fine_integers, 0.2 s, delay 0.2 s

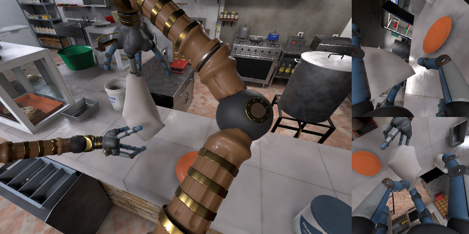R 670 -472 524, 33 -5 -94, 85 -41 33, 0, tips 0 -16 178, 116 0 177, 1 3 178, -116 0 177. L 634 -424 176, -18 -97 -17, -90 23 -37, 60, tips 0 40 179, 146 0 157, 0 -40 179, -146 0 158. Camera 88 -375 771, 70 -30 -65, -40 -92 -1
67031,-47218,52389,24325,15560,3768,0,0,-1638,17822,11563,2,17702,101,318,17837,-11580,2,17738,63402,-42430,17636,9349,-16916,12562,6023,0,4019,17932,14597,0,15746,0,-3965,17880,-14587,0,15769

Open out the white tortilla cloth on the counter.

67037,-47200,52390,24332,15562,3773,0,0,-551,17207,11609,2,17621,22,-1350,16754,-11570,2,17745,63371,-42606,17684,9370,-16913,12592,5985,0,4012,17932,14622,0,15724,0,-3951,17938,-14617,0,15784
